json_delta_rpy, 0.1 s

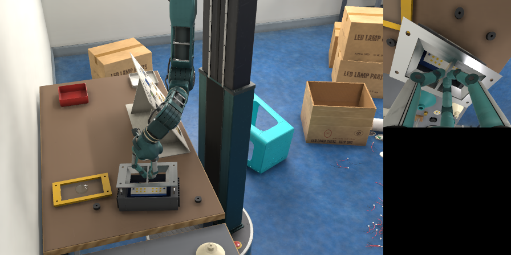R 354 199 118, 0 0 -100, -84 54 0, 1, tips 0 -13 152, 6 3 152, -6 3 151. Base. Camera 867 1204 1117, -46 -67 -58, -83 56 0

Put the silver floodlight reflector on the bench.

{"arm": {"position": {"x": -0.1, "y": -0.1, "z": 0.4}, "grip": 0.18, "middle": {"middle_x": -1.0, "middle_y": 0.0, "middle_z": 0.0}}}
